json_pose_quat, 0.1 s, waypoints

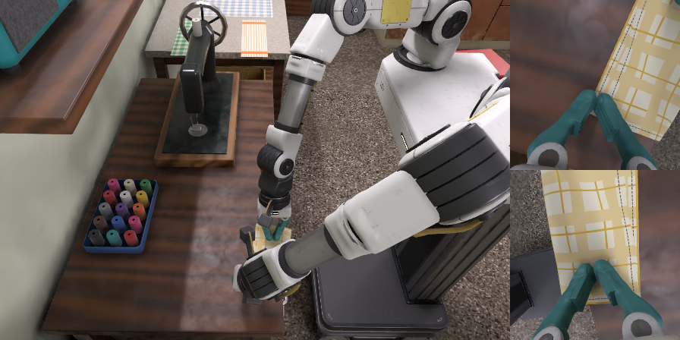R 418 164 15, 0 35 -94, 100 0 0, 0. L 477 285 22, 18 -34 -92, -98 0 -19, 0. Camera 468 605 727, -1 -67 -74, -100 -1 2
{"right": {"position": [0.418, 0.164, 0.015], "rotation": [0.125, -0.695, -0.697, -0.123], "gripper": 0.000}, "left": {"position": [0.477, 0.285, 0.022], "rotation": [0.058, 0.682, -0.704, 0.188], "gripper": 0.000}}

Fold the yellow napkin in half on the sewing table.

{"left": {"position": [0.482, 0.286, 0.019], "rotation": [0.054, 0.682, -0.704, 0.193]}}
